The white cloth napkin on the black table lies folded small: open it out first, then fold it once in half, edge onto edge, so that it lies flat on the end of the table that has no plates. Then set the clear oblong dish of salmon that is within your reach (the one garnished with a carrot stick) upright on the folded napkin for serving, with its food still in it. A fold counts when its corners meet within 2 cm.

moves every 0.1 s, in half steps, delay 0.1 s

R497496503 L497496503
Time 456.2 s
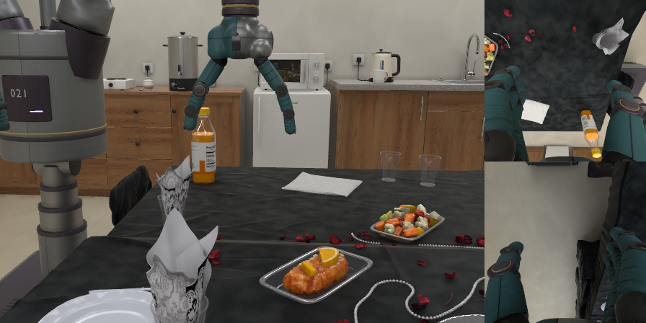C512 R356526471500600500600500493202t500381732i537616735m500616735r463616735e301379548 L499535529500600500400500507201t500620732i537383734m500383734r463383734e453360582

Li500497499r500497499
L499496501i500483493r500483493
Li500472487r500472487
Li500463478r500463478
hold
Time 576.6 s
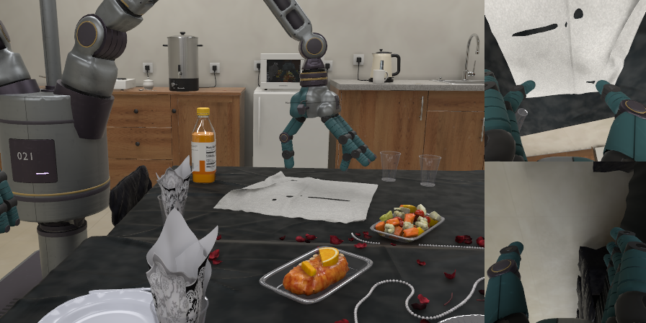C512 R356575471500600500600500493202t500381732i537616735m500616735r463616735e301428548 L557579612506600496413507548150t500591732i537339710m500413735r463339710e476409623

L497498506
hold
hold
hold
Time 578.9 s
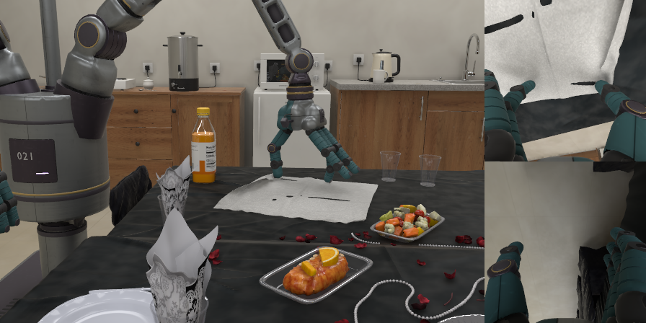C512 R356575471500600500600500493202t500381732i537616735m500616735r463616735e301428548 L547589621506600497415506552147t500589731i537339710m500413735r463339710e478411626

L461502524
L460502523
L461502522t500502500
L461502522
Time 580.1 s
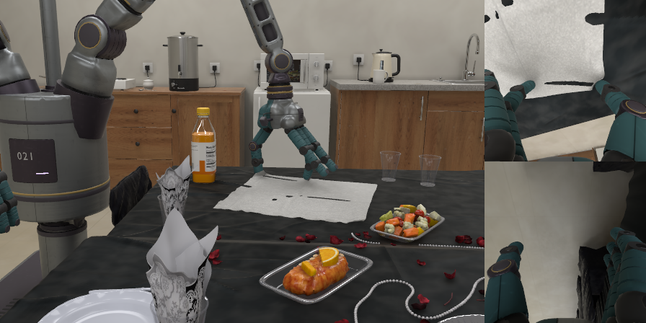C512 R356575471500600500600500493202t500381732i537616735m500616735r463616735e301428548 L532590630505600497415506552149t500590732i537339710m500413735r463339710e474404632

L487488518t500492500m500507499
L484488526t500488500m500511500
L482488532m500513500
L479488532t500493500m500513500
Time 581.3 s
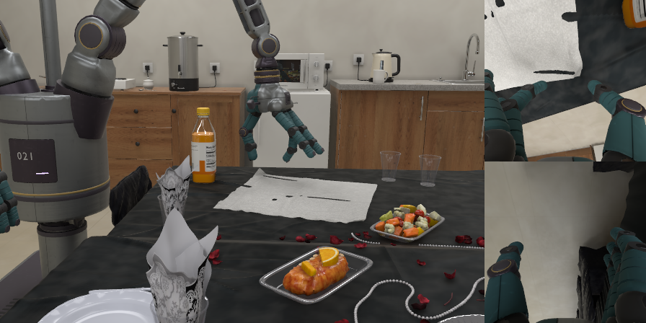C512 R356575471500600500600500493202t500381732i537616735m500616735r463616735e301428548 L524578639506600496415507552102t500570732i537338708m500439734r463342712e464393639

hold
Lt500502500r500494494
hold
L507500493
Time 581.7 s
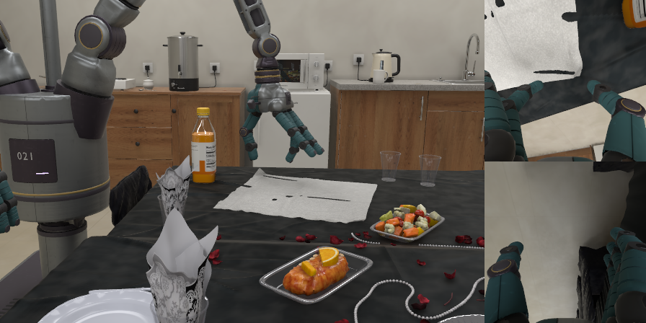C512 R356575471500600500600500493202t500381732i537616735m500616735r463616735e301428548 L524578639506600496415507552108t500569732i537336707m500433735r463343713e464393639

L516502477r500493494
L528506458r500493494
L538512440
L538522440r500496496
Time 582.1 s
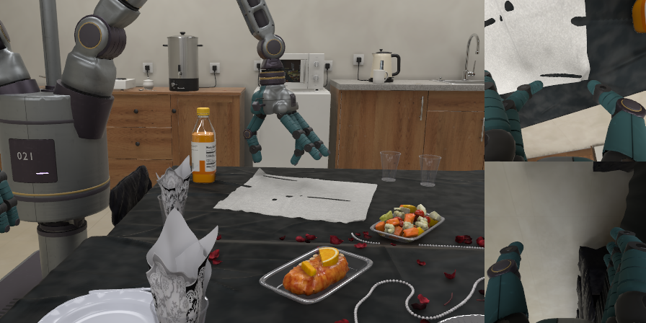C512 R356575471500600500600500493202t500381732i537616735m500616735r463616735e301428548 L528579633506600496415507552109t500570732i537337708m500433735r463339710e466395636

L529532456
L512534484r500497497
L496530510r500495495
L487518526
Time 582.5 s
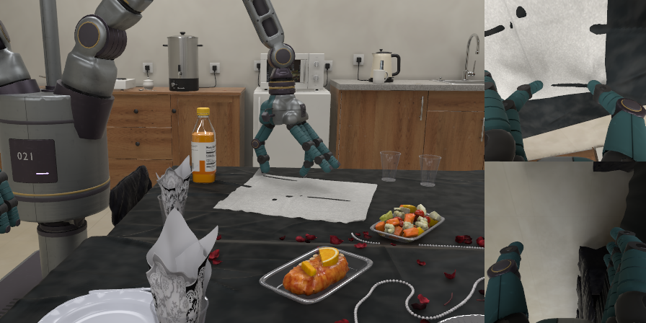C512 R356575471500600500600500494202t500381732i537616735m500616735r463616735e301428548 L533587626505600497415506552109t500570732i537337708m500432735r463340710e473403630

L484506532
L487500529
L486500525
L487502526
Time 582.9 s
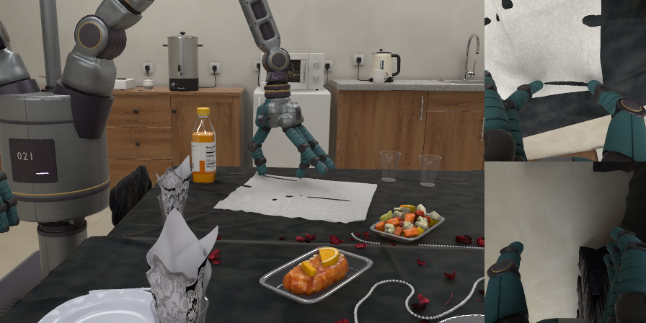C512 R356575471500600500600500493202t500381732i537616735m500616735r463616735e300428548 L531589631506600496415507552109t500570732i537337708m500432735r463339710e473403634

L488502525
L488500522
L491500516
L489482515t500502500
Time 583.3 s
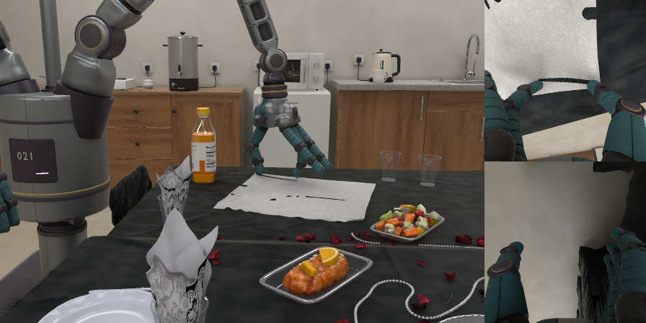C512 R356575471500600500600500493202t500381732i537616735m500616735r463616735e301428548 L529589635506600496415507552108t500569732i537337708m500432735r463339710e473403637

L488454516
L488438516
L489444515
L493466507
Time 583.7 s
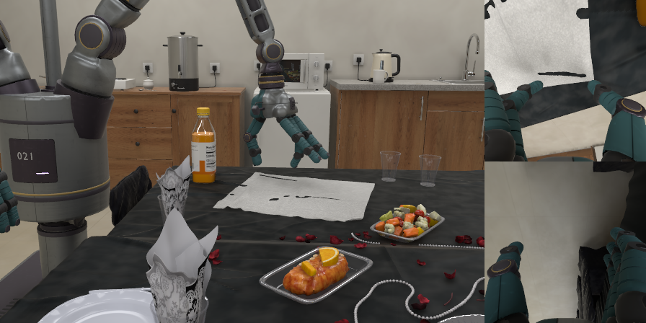C512 R356575471500600500600500493202t500381732i537616735m500616735r463616735e301428548 L527581638507600496415508552109t500570732i537337708m500432735r463339710e468397638

L497486503
hold
hold
L500494500t500499500m500501500r500496497
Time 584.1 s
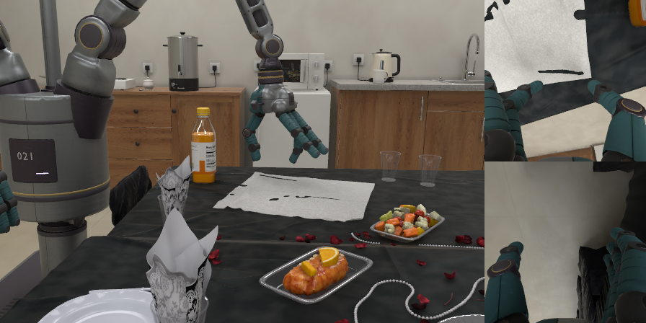C512 R356575471500600500600500493202t500381732i537616735m500616735r463616735e301428548 L527578638506600496415507552110t500571732i537337708m500432735r463339710e465394639

L505486491502500504500t500494500m500506500
L513478480506498508500t500488500m500512500
L521474471508492510500t500488500m500512500
L521476465508482510500t500488500m500512500
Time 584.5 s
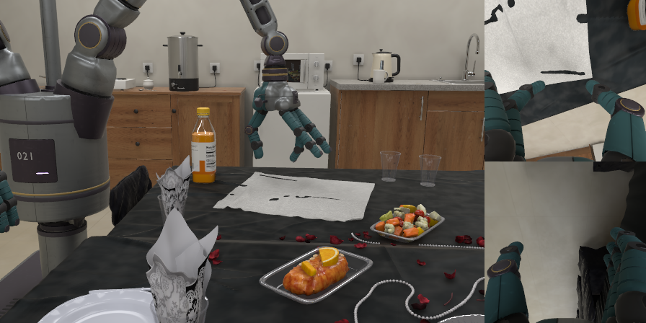C512 R356575471500600500600500493202t500381732i537616735m500616735r463616735e301428548 L528576635502600498414503551095t500564732i537337708m500440735r463336707e465395636

L518482468505472507500t500488500m500512500
L516488471500466503500t500488500m500512500
L513492474499464499500t500488500m500512500
L513494474499462499500t500488500m500512500
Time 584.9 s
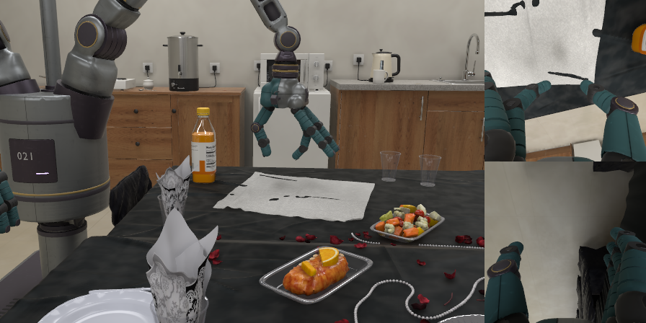C512 R356575471500600500600500494202t500381732i537616735m500616735r463616735e301428548 L532573628498600501405498531067t500550732i537337708m500454735r463336707e466397629

L513492474499462499500t500488500m500505500
L514492472499464499500t500495500m500505500
L513492474500464500500t500495500m500504500
L513492474500464500500t500496499i500501500m500509498r500502502
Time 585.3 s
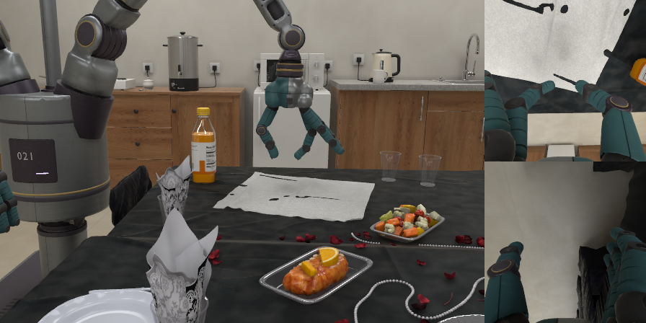C512 R356575471500600500600500493202t500381732i537616735m500616735r463616735e301428548 L535572622498600500400498503048t500539732i537337708m500463735r463336707e466398625

L513492474499464499500t500498500i500499499m500502500r500499500
L512494475499464499500t500495499i500499499m500507498r500502502
L513492474500462497500t500500501m500498501r500500499
L514492472500462500500i500495495
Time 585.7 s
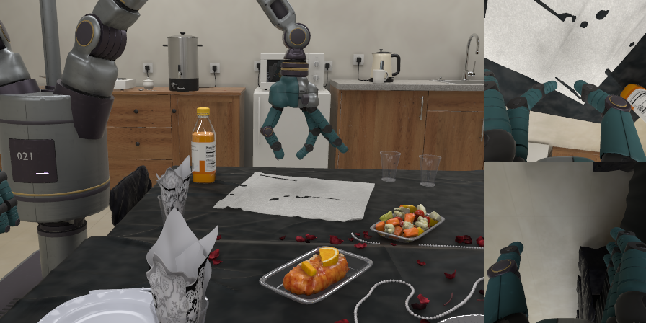C512 R356575471500600500600500493202t500381732i537616735m500616735r463616735e301428548 L539571616498600500404498472037t500535731i537340710m500470733r463339709e466400619

L511494473500464500500t500501500r500495496
L513494477499464499500i500495495r500496497
L513494474499464499500i500494495r500496496
L514492475499464499500r500497497
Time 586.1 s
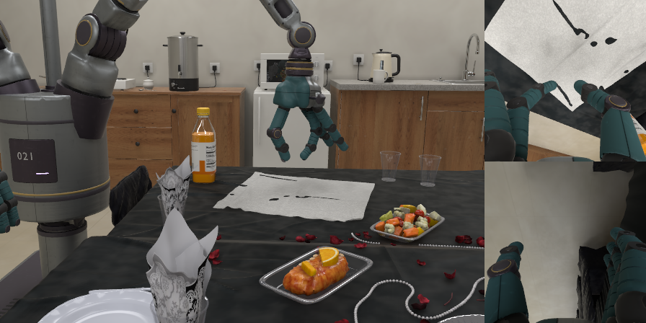C512 R356575471500600500600500493202t500381732i537616735m500616735r463616735e301428548 L542571610498600499416498446041t500536732i537339710m500467735r463338709e467402614

L511496473499464499500i500496496
L510498474501464499500i500500499
L513496474501464499500i500501501
L514496472499464499500
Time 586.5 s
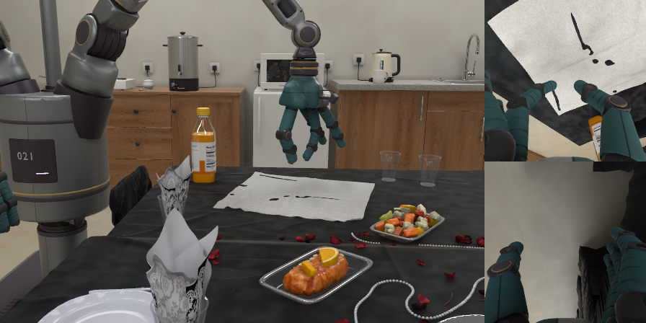C512 R356575471500600500600500493202t500381732i537616735m500616735r463616735e301428548 L544570605498600499432498427041t500536732i537336706m500467735r463336707e467404610

L513498474499462499500
L513496474499464499500
L514498470499464499500
L517500467499464499500
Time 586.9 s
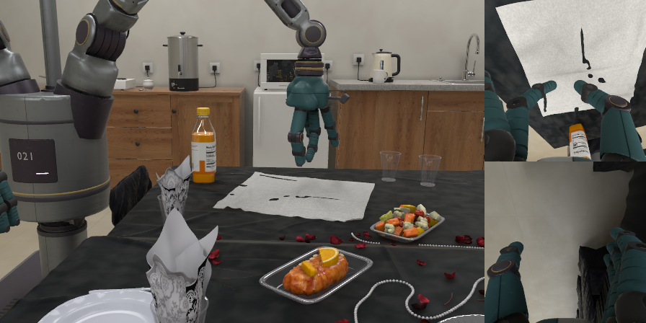C512 R356575471500600500600500493202t500381732i537616735m500616735r463616735e301428548 L548570599499600499455498411041t500536732i537336707m500467735r463336707e467407605

L517500464501462499500
L518502462501464499500
L517502461499464499500
L517504464499464499500
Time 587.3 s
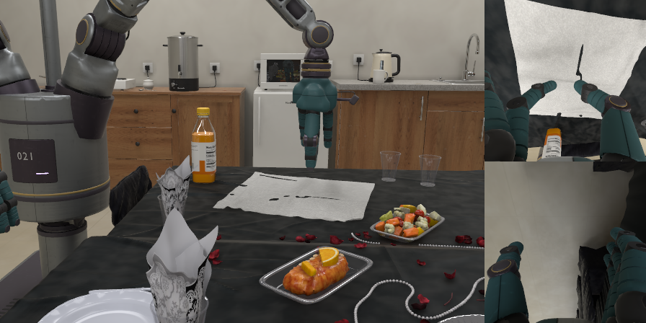C512 R356575471500600500600500493202t500381732i537616735m500616735r463616735e301428548 L552571591499600499482499402041t500536732i537336707m500467735r463336707e467411598

L518504465500464497500
L517504464500464497500
L518506462500464497500
L518506465499464499500
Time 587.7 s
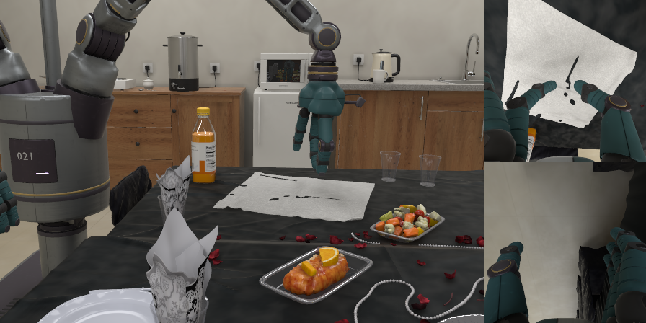C512 R356575471500600500600500493202t500381732i537616735m500616735r463616735e301428548 L556573582499600499510499401041t500536732i537336707m500467735r463336707e467417591

L517508464499464499500
L518506465500462497500
L517506461500462497500
L517506464500464497500
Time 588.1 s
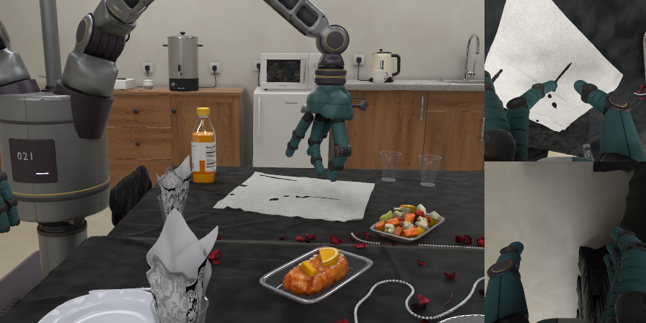C512 R356575471500600500600500493202t500381732i537616735m500616735r463616735e301428548 L559575574499600499538499408041t500536732i537336707m500467735r463336707e468424584

L517506464499464499500
L517506464499464499500
L517506464497464497500
L517506464498464496500
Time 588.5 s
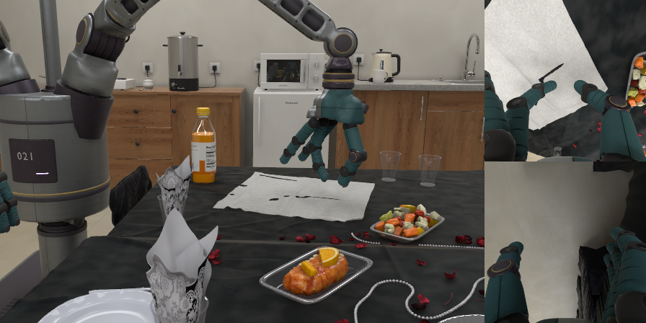C512 R356575471500600500600500493202t500381732i537616735m500616735r463616735e301428548 L563577566500600499562500422041t500536732i537336707m500467735r463336707e468432578

L518506465500464497500
L517506464500464497500
L520508464500464497500
L517506467499464499500
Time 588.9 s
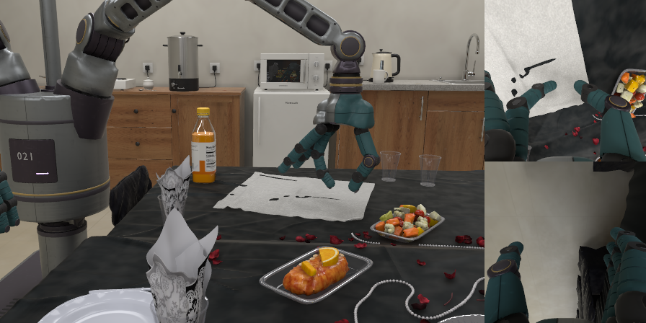C512 R356575471500600500600500493202t500381732i537616735m500616735r463616735e300428548 L567580558501600500582499442041t500536732i537336707m500467735r463336707e468439573

L514504472499470499500
L509502481499480499500
L504498490
L500496497497498497500
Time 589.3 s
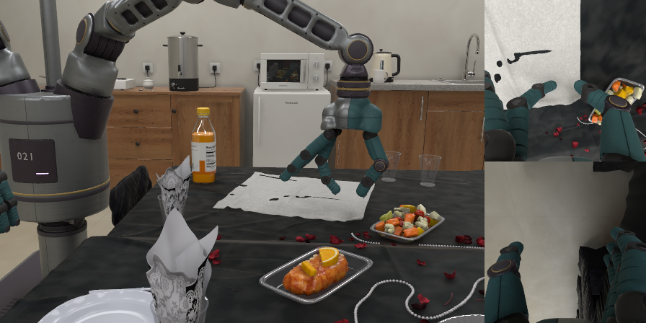C512 R356575471500600500600500493202t500381732i537616735m500616735r463616735e300428548 L570581553500600500592500460041t500536732i537336707m500467735r463336707e470447571

hold
hold
L494522503
L493548505
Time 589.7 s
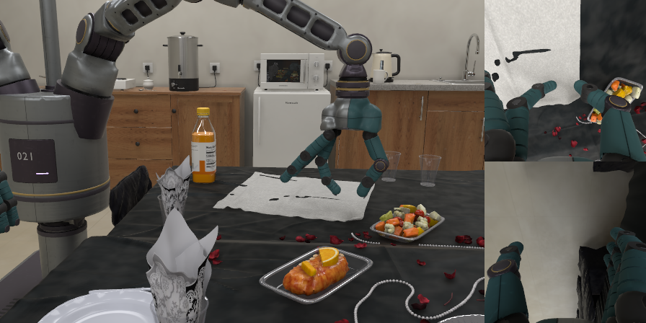C512 R356575471500600500600500493202t500381732i537616735m500616735r463616735e300428548 L570582552501600499592498460041t500536732i537336707m500467735r463336707e469447571

L493548505
L497524503
L499506501
L497506503
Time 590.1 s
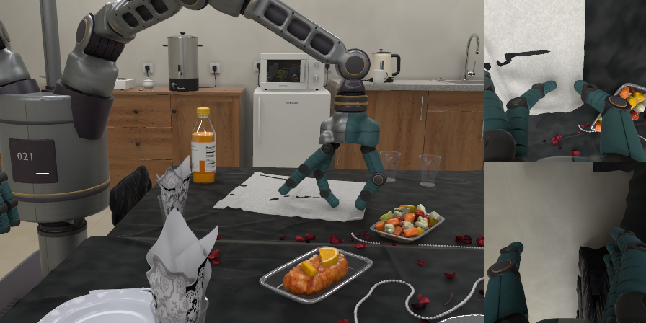C512 R356575471500600500600500493202t500381732i537616735m500616735r463616735e301428548 L570590552501600499592499460041t500536732i537336707m500467734r463336707e470451570

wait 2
Lm500499501
Lt500501501
Lm500499501
L497500503m500498501
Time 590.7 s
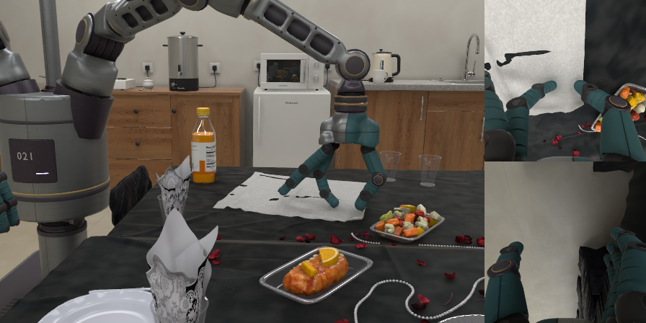C512 R356575471500600500600500493202t500381732i537616735m500616735r463616735e301428548 L570591553501600499592499460041t500536732i537336707m500467734r463336707e471452570

L497498503
L497496503
hold
Lm500498501
Lt500497500m500501501
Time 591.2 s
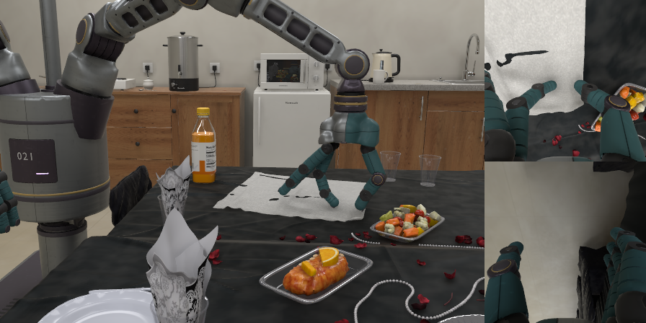C512 R356575471500600500600500493202t500381732i537616735m500616735r463616735e301428548 L569590553501600499592498460041t500537732i537336707m500467734r463336707e470451570

Lt500494500m500504501
Lm500505500
L500498503t500494500m500506500
Lt500494500m500506500
Lt500494500m500506500
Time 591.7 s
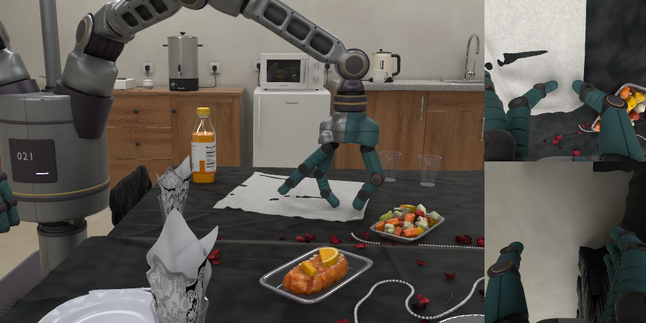C512 R356575471500600500600500493202t500381732i537616735m500616735r463616735e301428548 L569590553501600499592499460032t500531732i537336707m500470735r463336707e470451570

Lt500494500m500506500
Lt500494500m500506500
Lt500494500m500506500
Lt500494500m500506500
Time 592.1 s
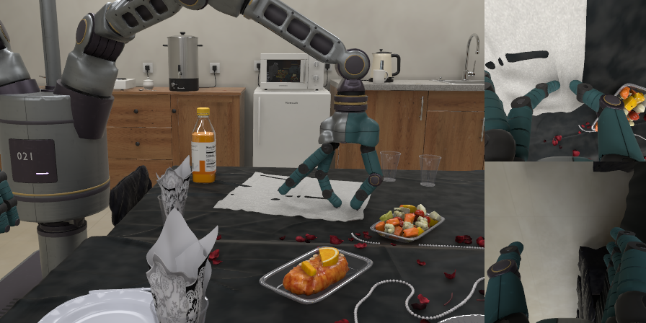C512 R356575471500600500600500493202t500381732i537616735m500616735r463616735e301428548 L569590553501600499592499460018t500523732i537336707m500476735r463336707e471451570

Lt500494500m500506500
Lt500494500m500506500
Lt500494499m500507499
Lt500494499m500507499
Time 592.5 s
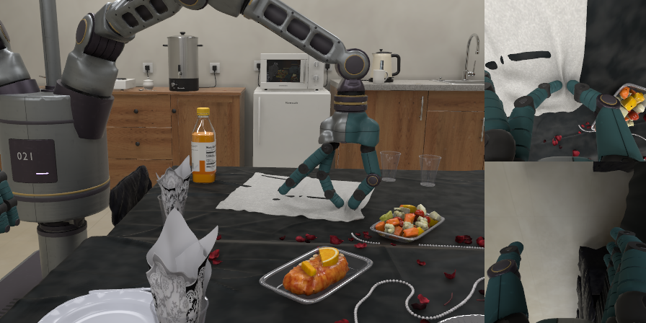C512 R356575471500600500600500493202t500381732i537616735m500616735r463616735e301428548 L570590553501600499592499460006t500517732i537336707m500482735r463336707e471451570

Lt500494500m500506500
Lm500505500
Lt500495500m500505500
Lt500499499m500507499
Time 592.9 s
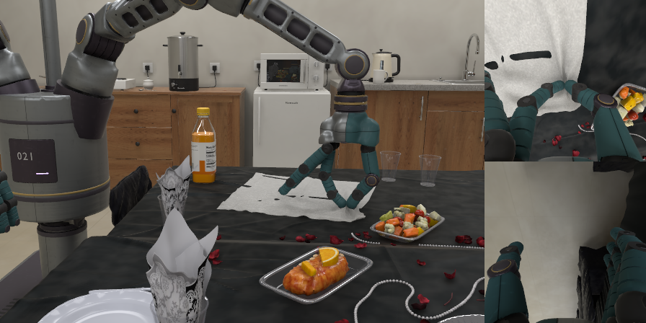C512 R356575471500600500600500493202t500381732i537616735m500616735r463616735e301428548 L570590553502600499592498460000t500513733i537336707m500487735r463336707e470451570

Lt500493497m500511496r500501501
Lt500482491i500505504m500526487r500508507
Lt500472486i500510508m500540477r500510508
Lt500469484i500510508m500544474r500510508
Li500510508r500510508
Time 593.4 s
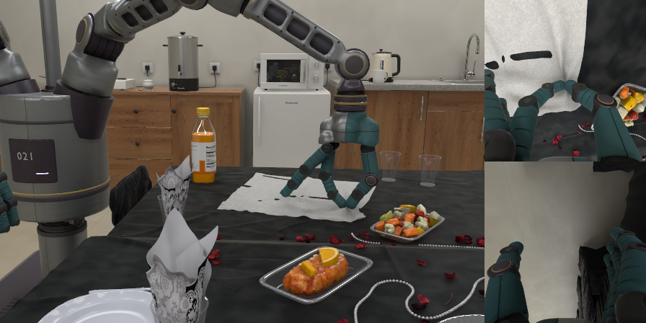C512 R356575471500600500600500493202t500381732i537616735m500616735r463616735e301428548 L570590553501600499592498460000t500513732i537343713m500488735r463344713e470451570

Li500510507r500510507
Li500511507r500511507
Li500511507r500511507
Li500511507r500511507
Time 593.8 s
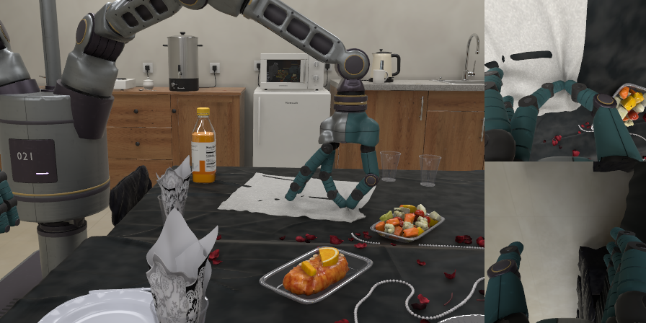C512 R356575471500600500600500493202t500381732i537616735m500616735r463616735e301428548 L570590553501600499592498460000t500512732i537356721m500488735r463356722e470451570

Li500511506r500511506
Li500511506r500510505
Li500509505r500507504
Li500508504r500507503
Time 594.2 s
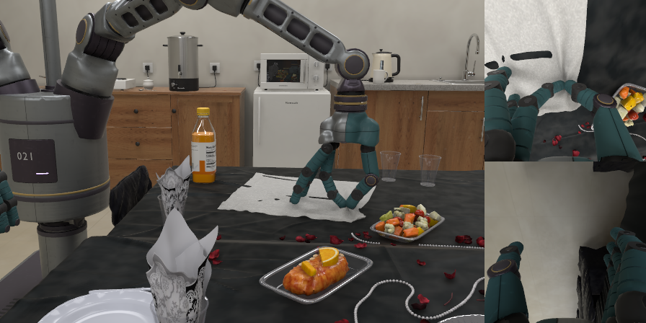C512 R356575471500600500600500493202t500381732i537616735m500616735r463616735e301428548 L570590553501600499592498460000t500512732i537369729m500488735r463369729e470451570

Lr500506502
Lr500503501
Li500502500r500501500
hold
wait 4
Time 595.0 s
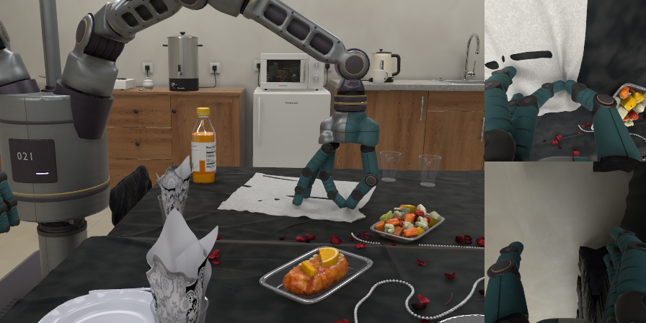C512 R356575471500600500600500493202t500381732i537616735m500616735r463616735e301428548 L570590553501600499592498460000t500512732i537376732m500488735r463376732e470451570

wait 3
L489480503
L480462507
L476448508
L478450510
